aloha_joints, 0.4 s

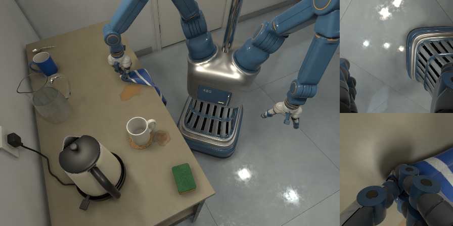R joints -24 25 -74 114 15 45 -154, 327 -445 827, 0 0 -100, -15 99 -1, 0, tips 0 -3 115, 20 7 119, -20 7 119. L joints -2 21 -35 137 -19 16 77, 291 330 721, 0 0 -100, 0 -100 0, 115, tips 0 72 116, 15 -71 117, -15 -71 117. Torso joints 16. Camera 951 52 1584, -51 -22 -83, -33 94 -4
[-0.030, 0.370, -0.614, 2.389, -0.332, 0.279, 1.351, 1.00, 0.000, 0.072, 0.116, 0.015, -0.071, 0.117, -0.015, -0.071, 0.117, -0.412, 0.439, -1.300, 1.982, 0.258, 0.778, -2.688, 0.00, 0.000, -0.003, 0.115, 0.020, 0.007, 0.119, -0.020, 0.007, 0.119, 0.016]

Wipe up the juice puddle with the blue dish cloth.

[-0.031, 0.370, -0.615, 2.389, -0.332, 0.279, 1.352, 1.00, 0.000, 0.072, 0.116, 0.015, -0.071, 0.117, -0.015, -0.071, 0.117, -0.240, 0.392, -1.246, 1.930, 0.228, 0.796, -2.693, 0.00, 0.000, 0.002, 0.112, 0.016, 0.003, 0.117, -0.015, 0.003, 0.117, 0.016]
